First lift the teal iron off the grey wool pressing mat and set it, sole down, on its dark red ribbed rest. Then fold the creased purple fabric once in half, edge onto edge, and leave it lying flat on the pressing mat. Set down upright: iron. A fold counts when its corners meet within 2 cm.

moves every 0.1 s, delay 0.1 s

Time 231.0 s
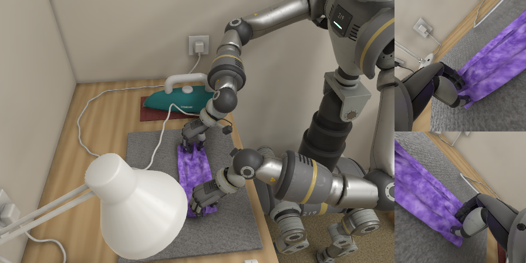C544 R497678417499600500402499481015t512519604i517548606m503546606r489546603l477550592e535616498 L506677365499600500599501514020t513483604i518450605m504452605r489451602l477450592e607641351

Ri500492499m500494499r500494499l500495500 Li500505500m500505500r500505500l500505500
R501505500i500492497m500494499r500494500l500495500 L500504500i500505500m500505500r500505500l500505500
Rt501508499i500495498m500498499l500493500 Li500505500m500505500r500505500l500505500
R501504500t502518496i499493497m500497498 Li500506500m500505500r500505500l500505500
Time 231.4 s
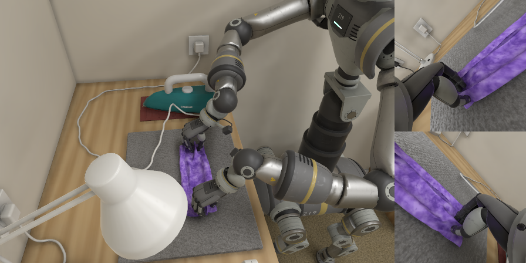C544 R498678417499600500402499481006t512521604i517539604m503540605r489539603l476543592e535616498 L506677365499600500599501514014t512483604i518455606m504457605r489457602l477456592e607641351

Rt503526492i499490496m501496497 Li500506499m500505500r500505500l500504500
Rt503523491i499490495m501495497 Lt500495500i500503499m500501500
Rt503521491i499488494m500494497 Lt501484498i499506498m500503499
R499504501t503522491 Lt502475494i499509496m500505497
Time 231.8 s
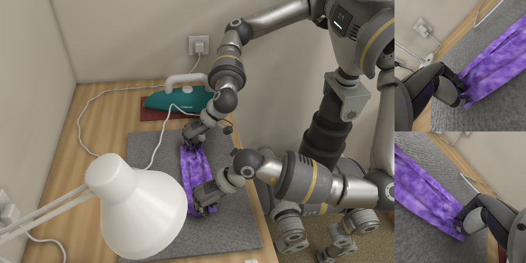C544 R498678417499600500402499481000t513528603i517539604m503539604r489538602l476540592e536617498 L506677365499600500599501514007t512481605i517461604m503461605r489462602l477460592e607641351

Lt503470490i498512494m501507496
R500504500t503523491i498487493m502494498 Lt503475490i498511494m501506497
Ri497487493 L499504500t502475490
hold
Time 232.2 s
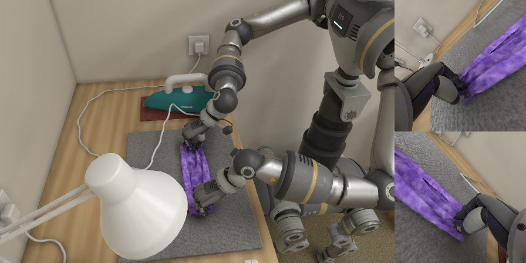C544 R498678417499600500402499481000t512529603i518539604m503537604r489538602l476540592e536617498 L506678365499600500599501514000t513474604i518462604m504464604r489462602l477460592e607641351

Lt503475490
R500505500 Li498513493
Rt503523490
hold
hold
R499504500
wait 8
R500503500 L500503500
R500501500 L500501500
R499499500 L499499500
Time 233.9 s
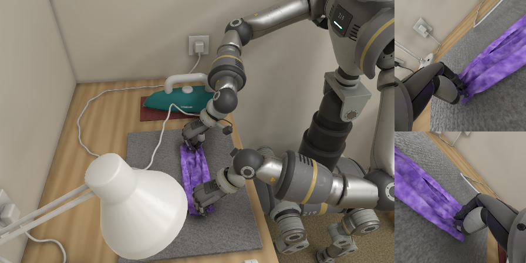C544 R498678417499600500402499481000t512530603i518539604m503537604r489538602l476540592e536617498 L506678365499600500599501514000t513473604i518462604m504464604r489462602l477460592e607641351

R499496500 L499497500
R499494500 L499494500
R499494500 L499492500
R499494500 L498492500
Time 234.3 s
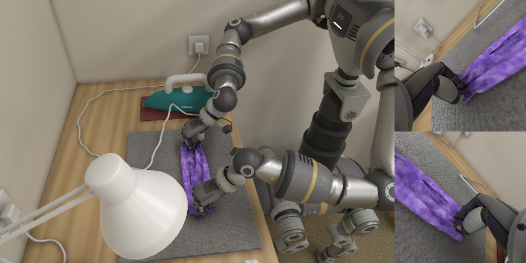C544 R497676417499600500402499481000t513530603i518539604m503537605r489538602l476540592e535616499 L506676365499600500599501514000t513473604i518462604m504464604r489462602l477460592e607640351

R498493500 L498494499
R498493500 L498495499
R498495500 L498495499
R499498500 L499497500
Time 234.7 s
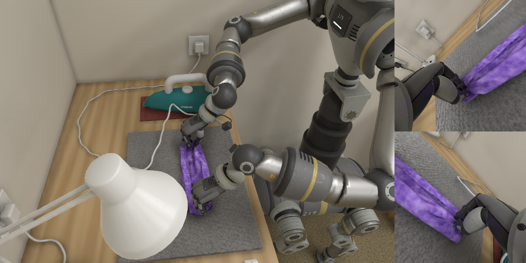C544 R497674417499600500402499481000t513530603i518539604m503537605r489538602l476540592e535614499 L505673364499600500599501514000t513473604i518462604m504464604r489462602l477460592e606639351

hold
L500500500
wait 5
R500501499
hold
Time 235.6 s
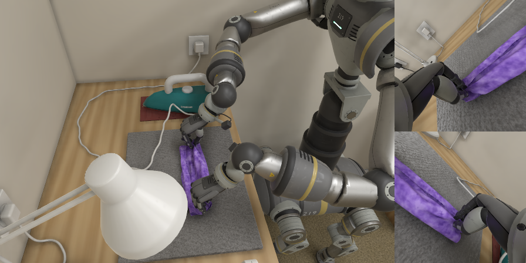C544 R497673417499600500402499481000t513530603i518539604m503537605r489538602l476540592e535614499 L505672364499600500599501514000t513473604i518462604m504464604r489462602l477460592e606639351

hold
hold
R500498501 L500498500
R500495501 L499496500
R499492501 L499493500
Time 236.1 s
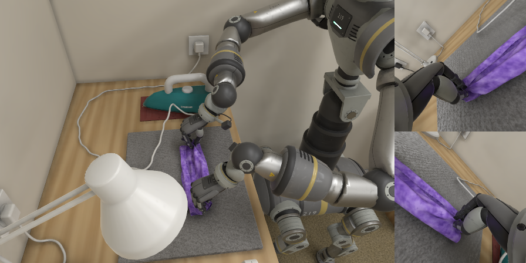C544 R497673417499600500402499481000t513530603i518539604m503537605r489538602l476540592e535614499 L505672364499600500599501514000t513473604i518462604m504464604r489462602l477460592e606639351

R498491501 L498492500
R498491500 L498491499
R498490500 L498490499
R498489499 L497488499
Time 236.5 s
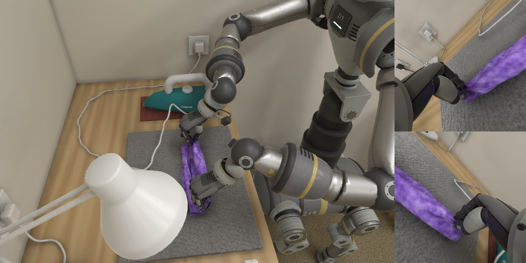C544 R496669417499600500402499481000t513530603i518539604m503537605r489538602l476540592e534613499 L504668364499600500599501514000t513473604i518462604m504464604r489462602l477460592e604638350

R497488500 L497488500
R497488500e497490500 L497489500
R497487500 L495488500
R496486499 L495487499
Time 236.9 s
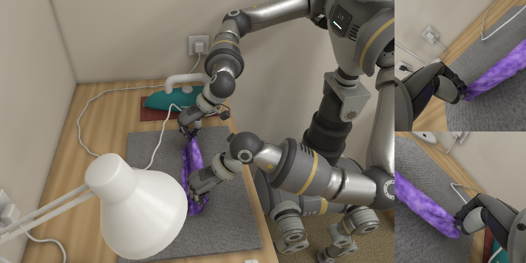C544 R495663417499600500402499481000t513530603i518539604m503537605r489538602l476540592e533609500 L503663364499600500599501514000t513473604i518462604m504464604r489462602l477460592e602636350

R495487499 L495488500
R495487499 L495488500
R495488499 L494489500
R495489499 L494489499
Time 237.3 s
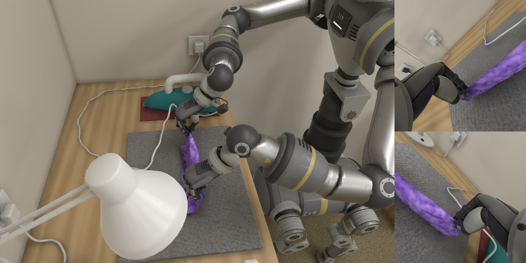C544 R493657416499600500402499481000t513530603i518539604m503537605r489538602l476540592e532606499 L500657364499600500599501514000t513473604i518462604m504464604r489462602l477460592e599635350

R495490499 L494489499
R495490499 L495490499
R496491500 L495492499
R497493500 L496494499
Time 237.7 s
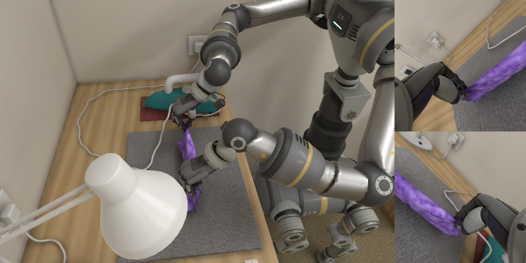C544 R490653416499600500402499481000t513530603i518539604m503537605r489538602l476540592e532603499 L498652363499600500599501514000t513473604i518462604m504464604r489462602l477460592e595633350

R497495500 L497495500
R498497499
hold
L500500500
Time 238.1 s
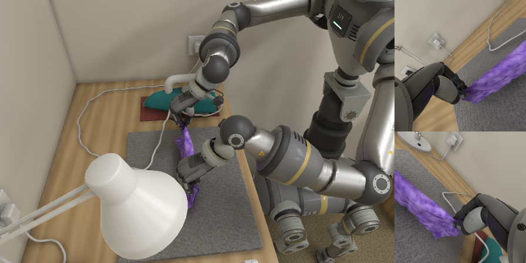C544 R490651416499600500402499481000t513530603i518539604m503537605r489538602l476540592e532603498 L497651363499600500599501514000t513473604i518462604m504464604r489462602l477460592e594633350

hold
hold
hold
hold
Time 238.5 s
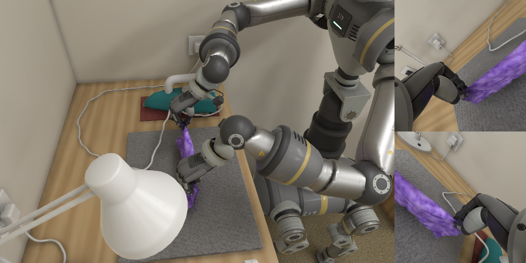C544 R490651416499600500402499481000t513530603i518539604m503537605r489538602l476540592e532603498 L497651363499600500599501514000t513473604i518462604m504464604r489462602l477460592e594633350

hold
hold
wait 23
L499501500
R499501500 L498502500
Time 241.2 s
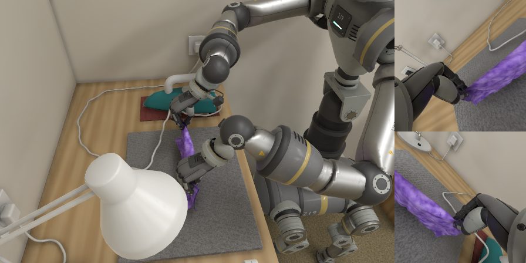C544 R490651416499600500402499481000t513530603i518539604m503537605r489538602l476540592e532603498 L497651363499600500599501514000t513473604i518462604m504464604r489462602l477460592e594633350

R498503500 L498503500
R498503500 L498504500
R498503500 L499505500
R499503500 L499504500
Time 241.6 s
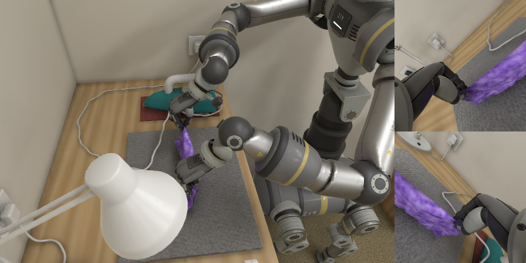C544 R489652416499600500402499481000t513530603i518539604m503537605r489538602l476540592e532603498 L496652363499600500599501514000t513473604i518462604m504464604r489462602l477460592e594633351

R500503500 L499504500
R500503500 L499504500
R500504500500500502500 L500505500499500502500
R501504500499500503500 L502504500499500503500
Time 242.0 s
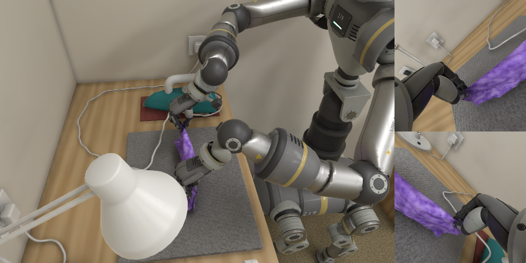C544 R489653416499600500402499481000t513530603i518539604m503537605r489538602l476540592e532604498 L495654363499600500599501514000t513473604i518462604m504464604r489462602l477460592e594634351

R503503500499500504500 L503504500500500504500
R504503500499500504500 L503504500500500505500
R505505501499501505500e500500503 L504505500499500505500
R506505501499501505500 L506506500499500504500
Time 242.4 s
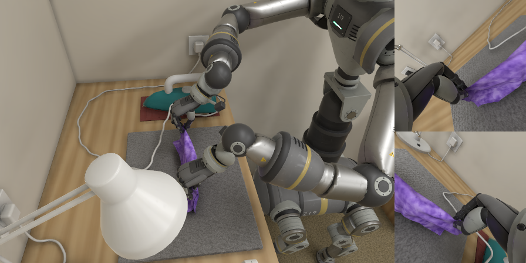C544 R490655416494600499402493481000t512530603i518539604m503537605r489538602l476540592e532605499 L496656363493600499599507514000t513473604i518462604m504464604r489462602l477460592e597635351

R507504501500500505500 L507505501499500505500
R508505501500500505500 L507505501499500505500
R509506501499501505500 L508505501500500505500
R510506501499501505500 L509505501500500505500
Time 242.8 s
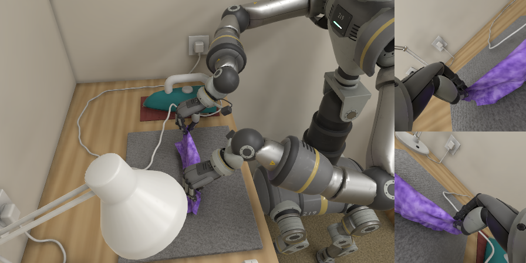C544 R493657416485599498403485482000t512530603i518539604m503537605r489538602l476540592e532607501 L499658364485599498598515514000t513473604i518462604m504464604r489462602l477460592e605637350

R511506502499500505500 L510505501499500506500
R511506502499500506500 L511505501499500506500
R511506502500500506500 L512506501499500505500
R511506502500500505500 L512506501499501505500
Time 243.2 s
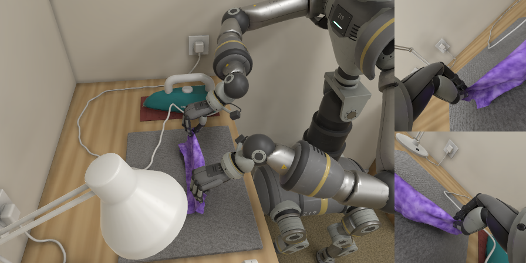C544 R497660417477597496404476483000t512530603i518539604m503537605r489538602l476540592e533610502 L504660364477597496596524514000t513473604i518461604m504464604r489462602l477460592e613639349

R512507501499501505500 L513506502500500505500
R513507501499501505500 L513506502500500505500
R514507501499500505500e501505500 L514506501499500506500
R514507502499500505500 L514507501499500506500
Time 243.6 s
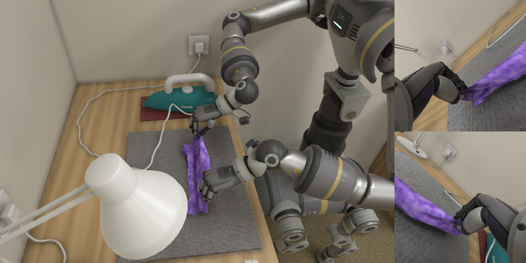C544 R502663418469595495406469484000t512530603i518539604m503537605r489538602l476540592e534613502 L509663365469595496594531513000t513473604i518461604m504464604r489462602l477460592e622640349

R514507502499500505500 L513508502499500505500
R513508501499500505500 L512507502499500504500
R513508501500501505500 L512507502500500504500
R513508501500501505500 L512507502500500505500
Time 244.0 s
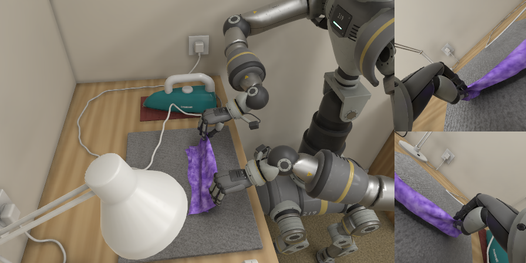C544 R508666418462592494409461485000t512530603i518539604m503537605r489538602l476540592e535616501 L515666366462592494591538513000t513472604i518461604m504464604r489462602l477460592e630643351

R512508501499500504500 L512508502499500505500
R511509501499500504500e502505497 L511508502499500504500
R510509501499500504500 L511507501500500504500
R509507501500500504500 L511507500500500504500
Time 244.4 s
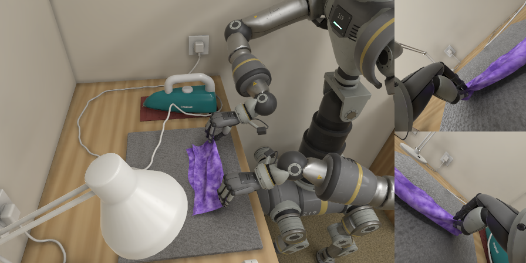C544 R513669419457590493411456486000t513530603i518539604m503537605r489538602l476540592e536619501 L519669367456590494589544512000t513472604i518461604m504464605r489462602l477460592e636645353

R509507501500500504500 L510507500499500504500
R508507501499500503500 L509507501499500503500
R507507501499500502500 L508506501500500502500
R506506501 L507506501500500501500
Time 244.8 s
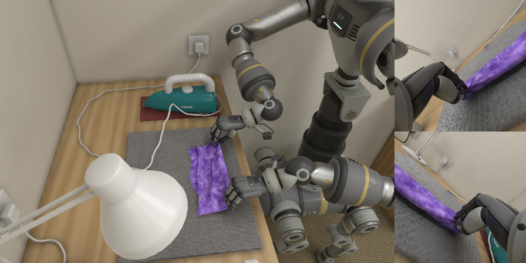C544 R517672419451587492414451486000t512530603i518539604m503537605r489538602l476540592e538622499 L524672367451587493586549512000t513472604i518461604m504464605r489462602l477460592e644647358

R506505500 L505505500
R505505500 L504504500
R503504500 L503503500
hold
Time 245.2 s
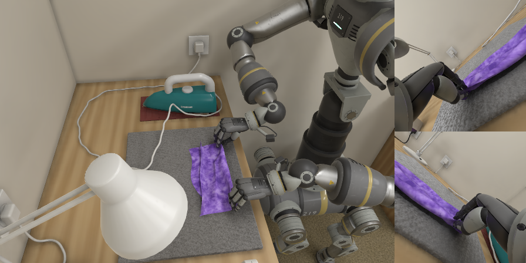C544 R519675420451587492414450486000t512530603i518539604m503537605r489538602l476540592e538624499 L526674367451587493586550512000t513472604i518461604m504464605r489462602l477460592e646648359

hold
hold
hold
R499496500 L499496500e498495494
R498492500501500499500 L498492500500500499500
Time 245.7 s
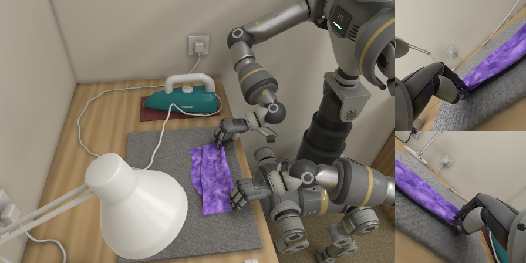C544 R519675420451587492414450486000t512530603i518539604m503537605r489538602l476540592e538624499 L526674367451587493586550512000t513472604i518461604m504464605r489462602l477460592e646648359

R497489500 L498490500
R497488500500501498500e496491501 L497489500500500498500
R497487500500501498500 L496487499500501498500
R495486499500500498500 L495487499500501498500
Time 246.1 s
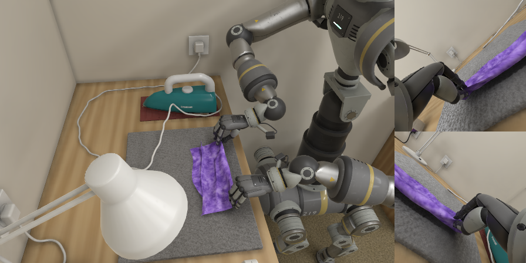C544 R518671420452588493413452486000t512530603i518539604m503537605r489538602l476540592e537621499 L525670367452588493587548512000t513472604i518461604m504464605r489462602l477460592e644645355

R494485499500500498500 L495487499501500498500
R494484500501500498500 L494485499501500498500
R493484500501501498500 L493485499500500497500
R492484499500501497500e496488502 L492486499500500497500
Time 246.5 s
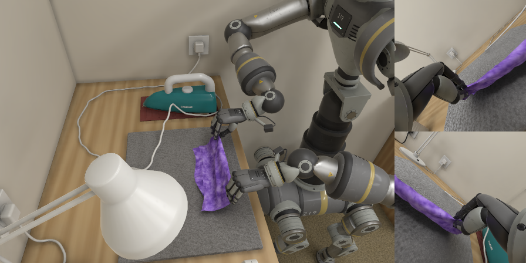C544 R516664419455589493412455486000t512530603i518539604m503537605r489538602l476540592e535617501 L523664366455589494588545512000t513472604i518461604m504464605r489462602l477460592e640641351

R491484499500500497500 L490486499500501497500
R490485499501500497500 L489486499
R489486499501500497500 L488486498500500498500
R488487499500500497500 L487487498501500497500
